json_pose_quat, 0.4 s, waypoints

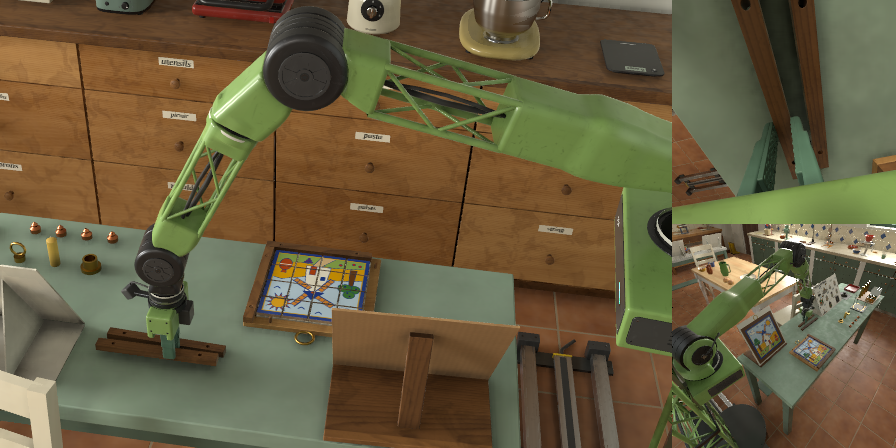R 953 176 23, 0 0 -100, 10 -100 0, 18. Base. Camera 410 1330 1262, 16 -79 -59, -97 -24 5
{"arm": {"position": [0.953, 0.176, 0.023], "rotation": [0.001, 0.999, 0.050, -0.001], "gripper": 0.018}, "base": [0.000, 0.000, 0.000]}

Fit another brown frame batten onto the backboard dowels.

{"arm": {"position": [0.953, 0.175, 0.048], "gripper": 0.009}}
